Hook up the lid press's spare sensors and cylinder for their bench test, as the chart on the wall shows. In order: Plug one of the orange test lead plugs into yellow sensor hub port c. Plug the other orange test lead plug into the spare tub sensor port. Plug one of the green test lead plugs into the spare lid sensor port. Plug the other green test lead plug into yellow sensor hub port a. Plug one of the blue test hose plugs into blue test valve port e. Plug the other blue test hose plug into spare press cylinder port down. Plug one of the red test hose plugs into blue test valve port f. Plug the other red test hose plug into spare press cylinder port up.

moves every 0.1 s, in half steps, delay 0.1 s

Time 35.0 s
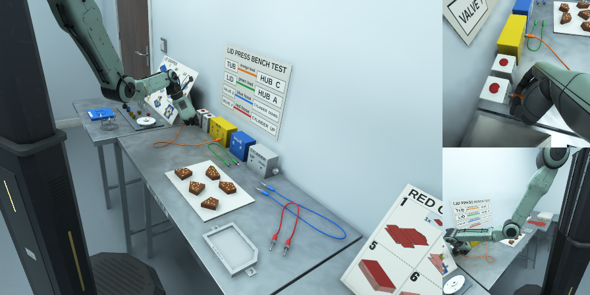C529 R482654587527581553543539419000t521543628i524568631m508554576r486552568e416587503

R510500511
R511502509
R512500507
R512498507
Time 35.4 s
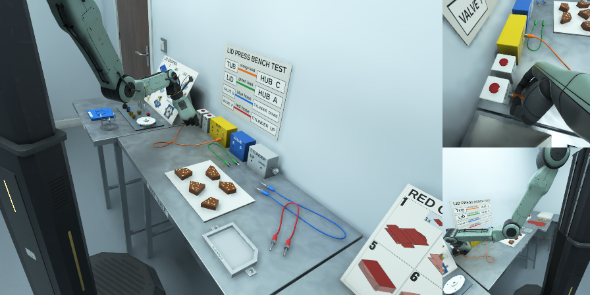C529 R482654587527580553544539419000t521543628i524568631m508554576r486552568e416587503

hold
hold
R506498506
R502498504
R500500500
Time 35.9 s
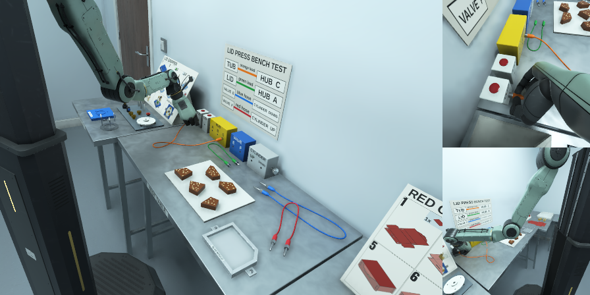C529 R482654587527580553544539419000t521543628i524568631m508554576r486552568e416587502

R497500498
R495500497
Rt505523486i505476483m500501499r500500499
Rt504522487i505478485
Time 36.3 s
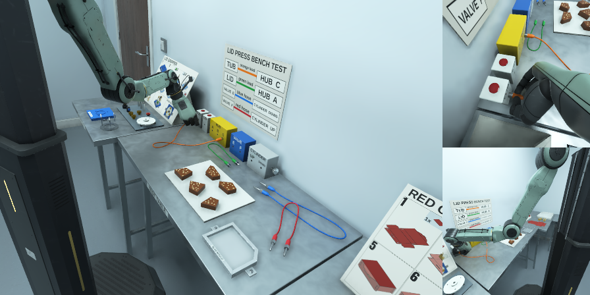C529 R481654587527580553544539419000t521543629i525567632m508554576r486552568e416588502

R497500498t505524485i506476483
Rt503520489i504480487
R498500499t501507497i502493497
Rt500499500i501500500
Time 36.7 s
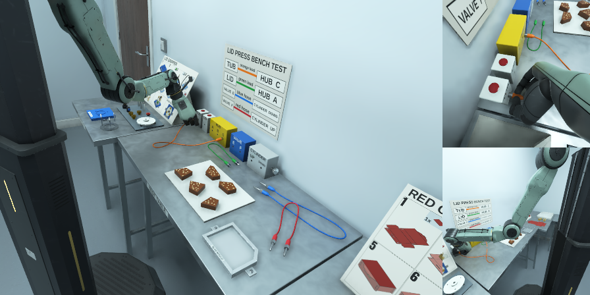C529 R481654587527580553544539419000t522543629i524567632m508555575r486552567e416588502

R500500500i500501500
hold
R502498501t500499500i500501500
R500496500t500497500i500503500
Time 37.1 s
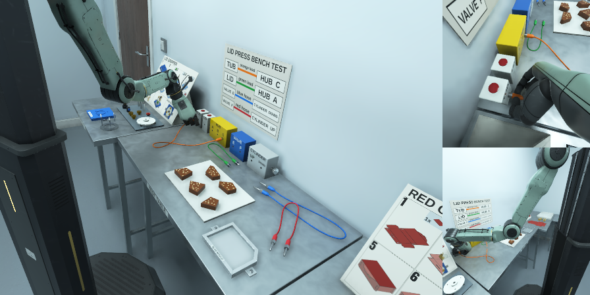C529 R481654587527580553544539419002t522541629i525569632m508555575r486552567e416588502

R496490495t500493500i499508499m500499504r500499504
R493484489t500491501i498510499m500499507r500497507
R491474480499502497500t500491501i498510499m500500507r500497509
R493468473499506497500t500495499m500500507r500498508
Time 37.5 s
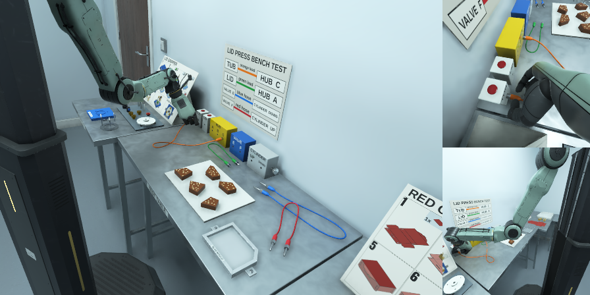C529 R480650585528580553544539419015t522532630i523580631m508554582r486549574e414589499

R502468459496516495500t500499499m500500506
R515474446491526492500m500499505r500500503
R527484432486530492500i500499500m500499504
R535492420485532493500
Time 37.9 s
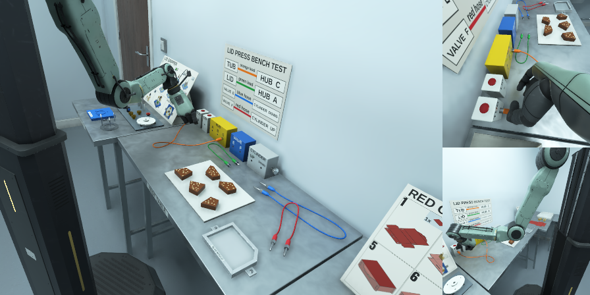C529 R483644572540581543531532410017t522531629i523582631m508553588r486548579e414590496

R540498412487532494500
R540500407489528495500
R540500407488526497500
R541500410488528497500
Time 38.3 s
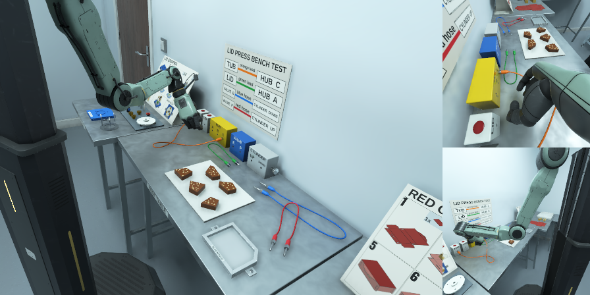C529 R491644554549583528514524404017t522531629i523581631m508552590r486548579e415591493

R541500410487528499500
R541500410487526502500
R542500408486526503500
R542500408488526504500
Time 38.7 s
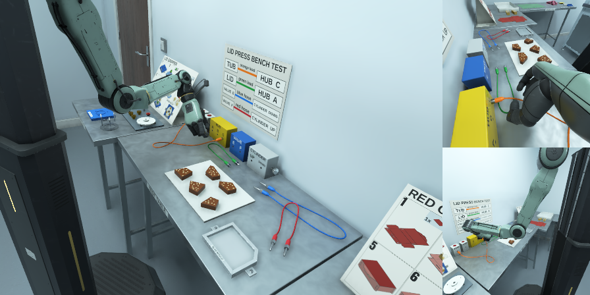C529 R502644531552585507492514401017t522531629i523581631m508552590r486548579e419592489

R541504410487526506500
R540510412489526507500
R537520420489526510500
R533528431491522511500
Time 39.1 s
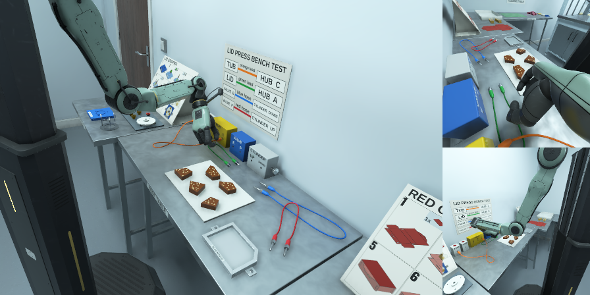C529 R510646510546588491472505404017t522531629i523581631m508552590r486548579e427590488

R525528447494518510500
R517524464498514508500
R507514481
R500504496499502502500
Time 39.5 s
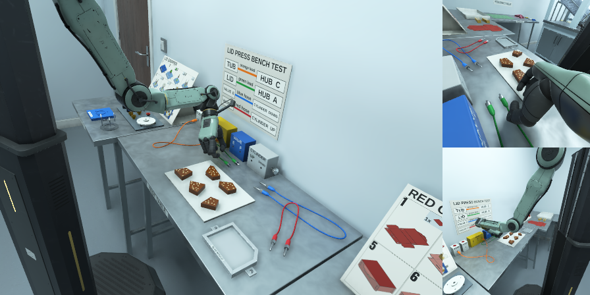C529 R514652502540590484462501407017t522531629i523581631m508552590r486548579e433588488

hold
hold
hold
R509508496502500501500
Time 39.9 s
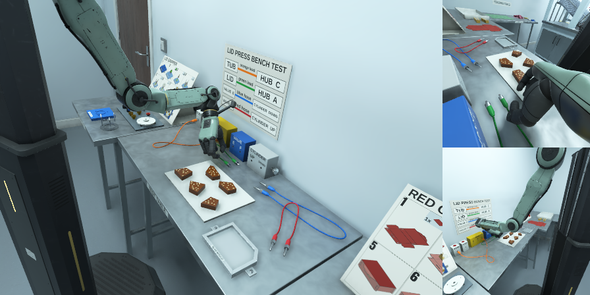C529 R514652502539591484462500408017t522531629i523581631m508552590r486548579e433588489

R520518491502500504500
R528526489501500505500
R531530488501500505500
R525532490502500504500
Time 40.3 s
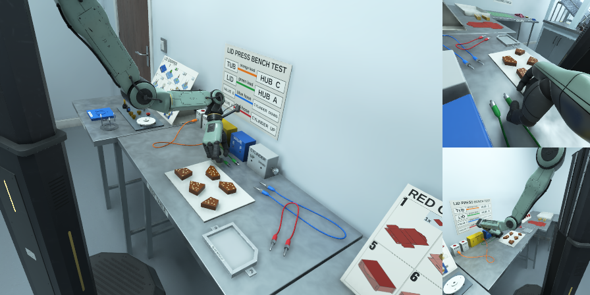C529 R520658499536592485462499408017t522531629i523581631m508552590r486548579e439585490

R516528493
R509522496502500501500
R504516498
hold
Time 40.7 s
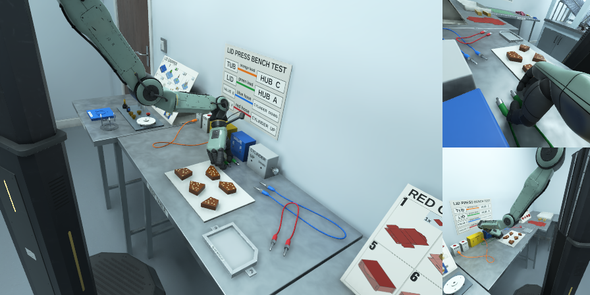C529 R522663498535593485462500408016t522531629i523581630m508552590r486548579e443582491

Ri500501500
hold
hold
Rt501499500i500502500
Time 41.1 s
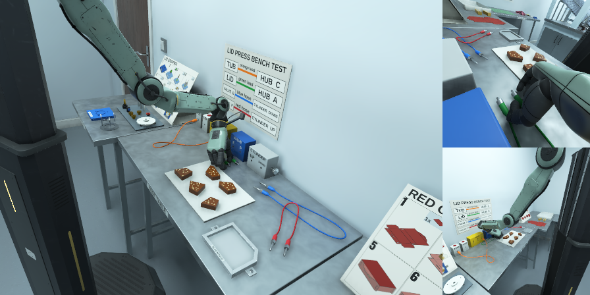C529 R522663498535593486462500408016t522531628i523581630m508552590r486548579e443582491

hold
Rt500503500i500497500
Rt500504501i500496501
hold
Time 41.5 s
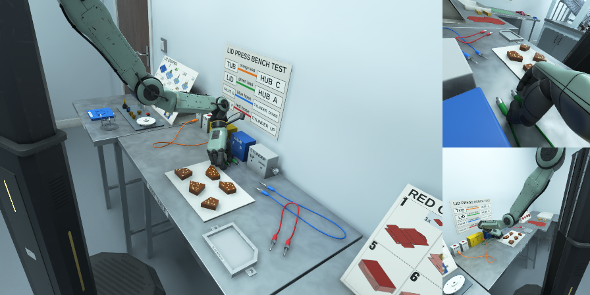C529 R522663498535593486462500408014t523533628i523579630m508552590r486548579e443582491

Rt499503500i500495500
Rt499503500i500495500
Ri500495500
Rt500503500i501495500
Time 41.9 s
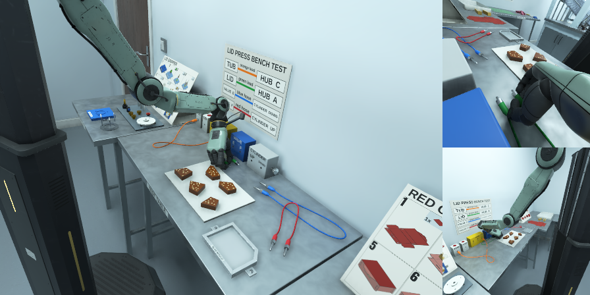C529 R522663498535593486462500408007t523536629i524573631m508552590r486548579e443583491

Rt500503500i501495500
Rt500503500i501495500
Rt500500499i500499499
Rt500503498i501497497m500500497r500500497
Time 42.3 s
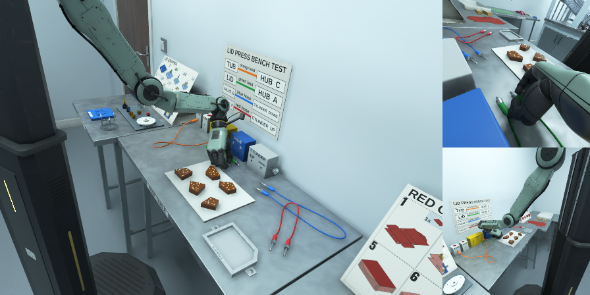C529 R522663498535593486462500408003t523538628i525569631m508552590r486548579e443583491

Rt500506497i501494496m500499496
R500496500r500500496
R499488502t500506498i500494498m500500496r500500497
R499474502498496499500t501503500i500497500m500500496r500500497
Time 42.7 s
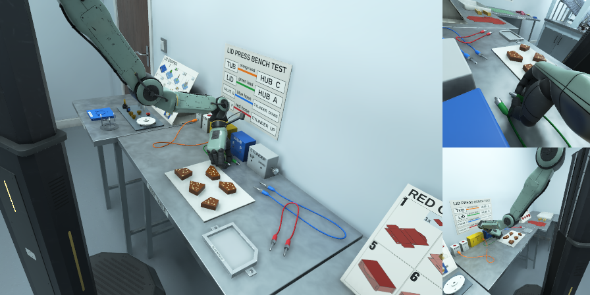C529 R522662498535593486462500408001t522540627i525567629m508552585r486549575e443583491

R495458501498490496500i500498500m500500496r500501497
R486450503498484492500m500500496r500501497
R481448505496478488500t501504498i501496498m500500496r500501497
R477448507495472485500t500504498i501495498m500500496r500501497
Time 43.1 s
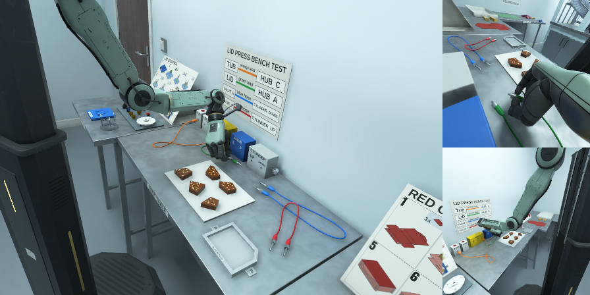C529 R520651499541591489473500404000t523540628i525567630m508552580r486550571e432589486

R470446510497468486500t500505498i501495497m500501497r500501497
R465442511497466489500t500506498i501494497
R459442513498464492500t500507497i501493496m500502499r500501498
R455444517499464495500m500501499
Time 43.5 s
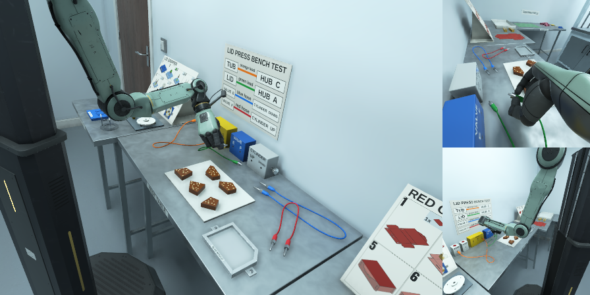C529 R513638502550587500499500400001t523540628i525567630m508553577r486551568e416595477

R451446519500464496500t501509497i502491496r500501499
R451448519499464497500
R451448519499464497500
R451448522501462498500
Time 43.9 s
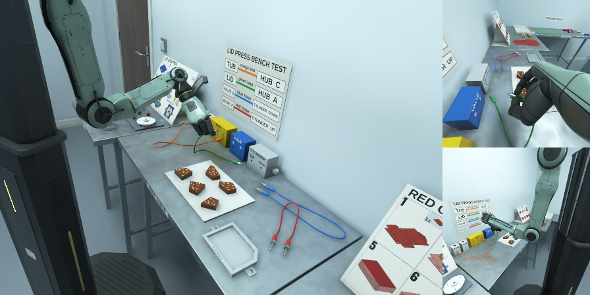C529 R503628507550586511523500403001t523541629i525567631m508554576r486552567e407597469

R447450526501462498500
R436456531501464498500
R427464540503464499500
R420472547503466502500
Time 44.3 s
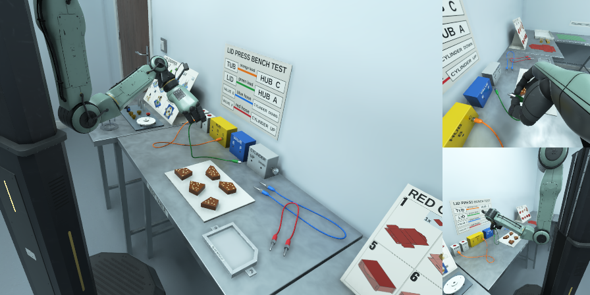C529 R487616515545585527552500414001t523541629i525567631m508554576r486552567e396597457

R415486551502470504500
R413498555502474504500
R412502556501476505500
R412504556502478508500
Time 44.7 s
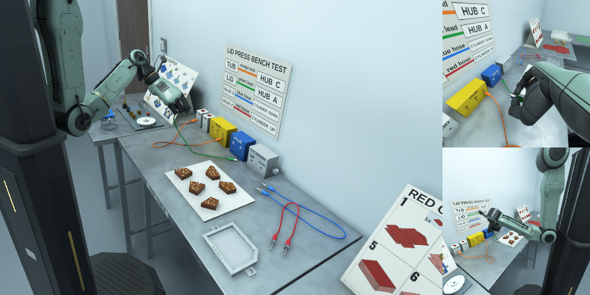C529 R468614527537586536568502427001t523541629i525567631m508554576r486552567e395597450

R413504557502478508500
R415508558502478508500
R421516564503480511500
R442530568502486515500
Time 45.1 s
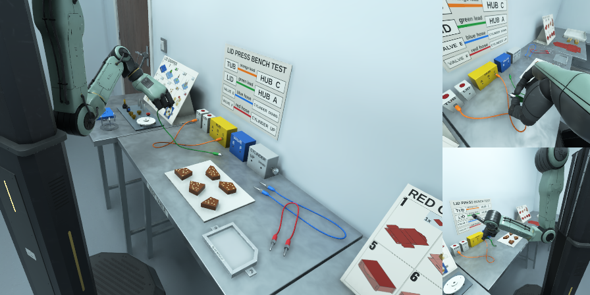C529 R451616538528587541577506437001t523541629i525567631m508554576r486552567e397597451

R486552562504498521500
R529570555503508525500
R557574544505516526500
R571572534506520525500
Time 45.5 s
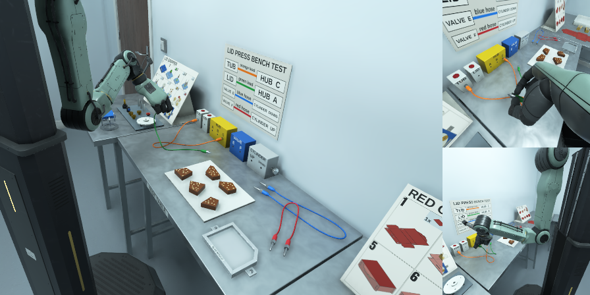C529 R452630552513589543573521435001t523541629i525567631m508554576r486552567e400598464

R575570527505522522500
R574568529507524519500
R571562534509526515500
R567556536508528510500
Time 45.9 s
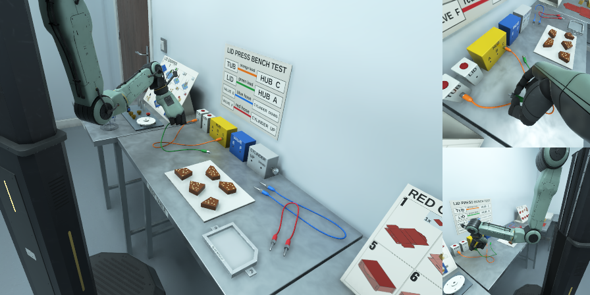C529 R467645559508588546556535425001t523541629i525567631m508554576r486552567e406596476

R557546533506524506500
R544534527505518503500
R529522518
R518514509
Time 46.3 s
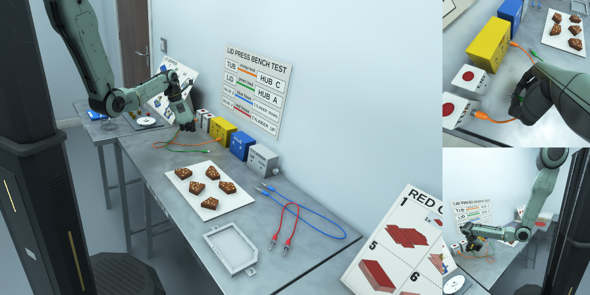C529 R477654565511587548545539419001t523541629i525567631m508554576r486552567e412594486

hold
Rt501507496i500493496
Rt501504498i500496498
hold
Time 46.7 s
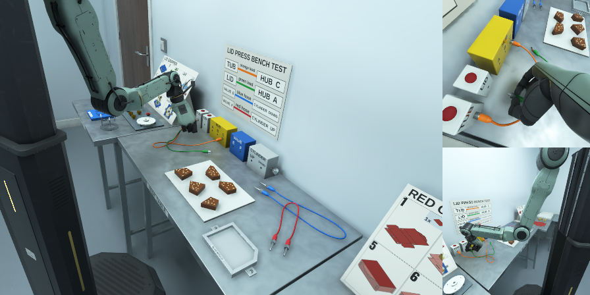C529 R478654566511587548545539419001t523541629i525567631m508554576r486552567e413594486

Rr500500501
Rm500500501
hold
hold
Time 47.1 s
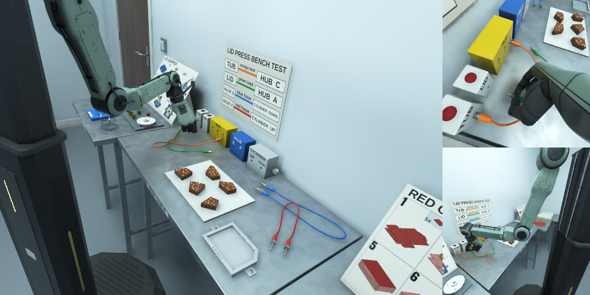C529 R478654566511587548545539419001t523541629i525567631m508554577r486552568e413594486

hold
hold
hold
hold
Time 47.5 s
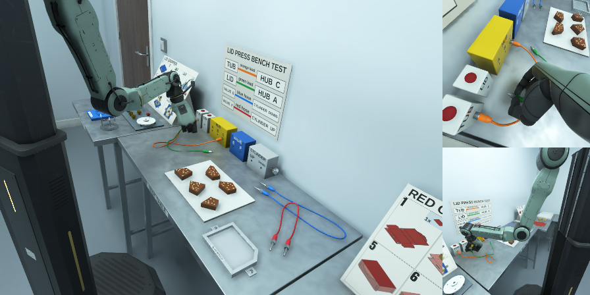C529 R478654566511587548545539419001t523541629i525567631m508554577r486552568e413594486

R510500506501498498500
R520500513502494497500
R532498517503490495500
R535498519503488495500
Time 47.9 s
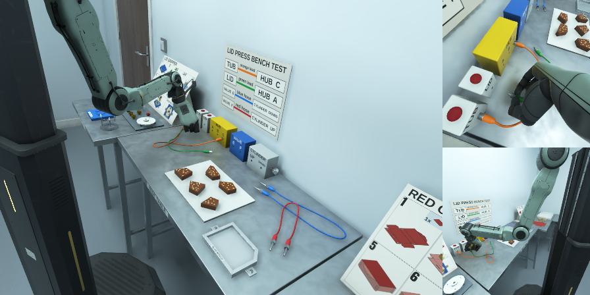C529 R483654568511586550549539422001t523541629i525567631m508554577r486552568e414593488

R532498517503490495500
R524498515t501506497i501495497
R517500510501498498500i501494497m500500499
R515498509t501504498i501496498r500500499
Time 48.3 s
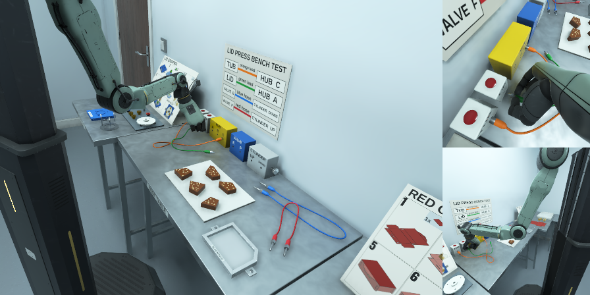C529 R488654572510585552554539425001t523541629i525567631m508554577r486552568e417592490

R512500507
R509500505r500499500
R505500503m500500501r500500501
hold
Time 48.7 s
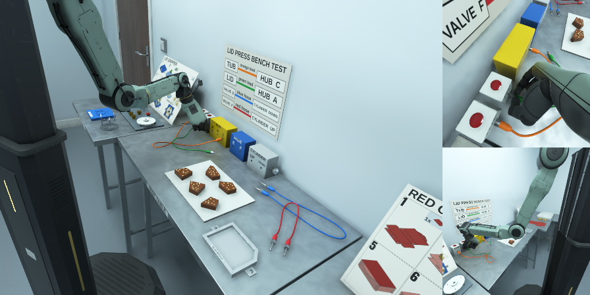C529 R490654573510585552554539425001t523541629i525567631m508554576r486551568e418591492

Rt501505498i501495497
Rt501506497i501494496m500500499r500500499
Rt501507497i501493496
Rt501508497i501492496
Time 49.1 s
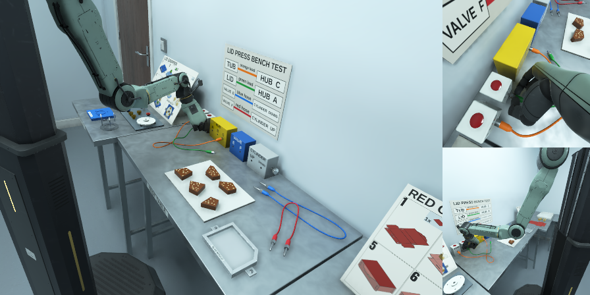C529 R490654573511585552554539425001t523540629i525567631m508554576r486552568e418591492

Rt501509496
hold
Rt502509496
R503498502t502516492i503486491m500500501r500500501
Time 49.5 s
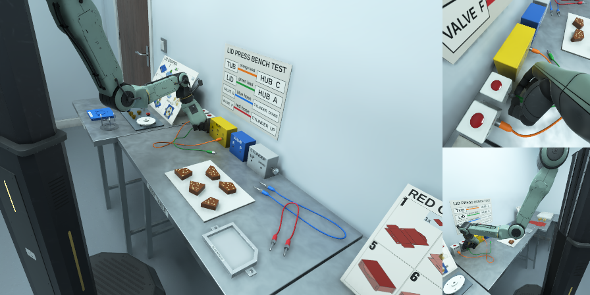C529 R490654573511585552554539425001t523541629i525567631m508554576r486552567e418591492

R504498505t504524486i505478485m500500502
R507498507t504527483i506475482m500500501
R511496509t504528483i506474481
R513496510m500500499r500500499
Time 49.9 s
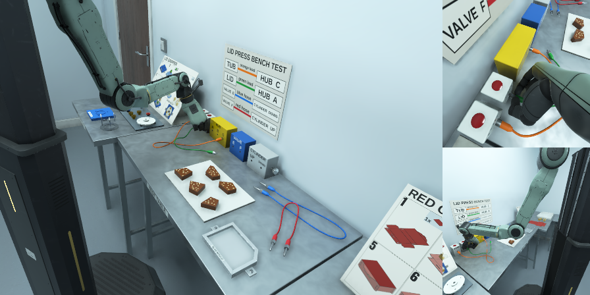C529 R491654573510585551554539425000t523541629i524567631m508554577r486552568e419591493

R514496511
R516496512t505528482
R518496513
R516496512
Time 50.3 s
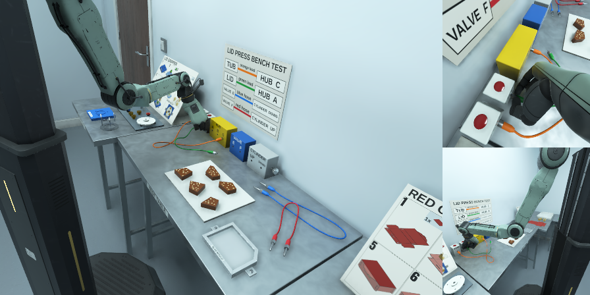C529 R491654574510585551554539425000t521542629i524567632m508554576r486552567e419590493

R514498508t506527483i507473479
hold
R510494506
hold
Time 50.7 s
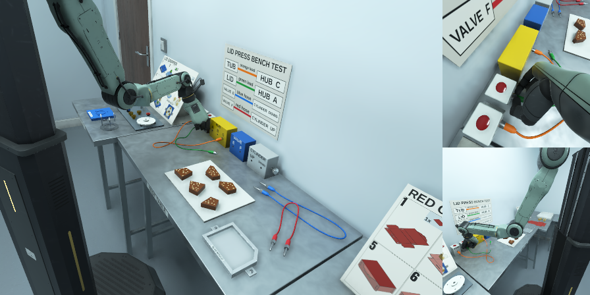C529 R492654574510585551554539425000t520542629i524567632m508554576r486551567e420590494

R508494510
hold
R507496511
R508498510
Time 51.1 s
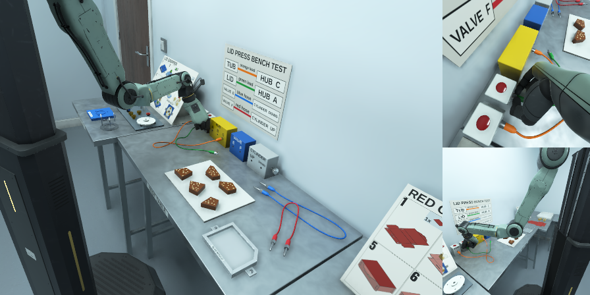C529 R492654574510585551553539425000t520542629i524568632m508554576r486551567e420590494

R509500508
hold
R509498508
R509496508
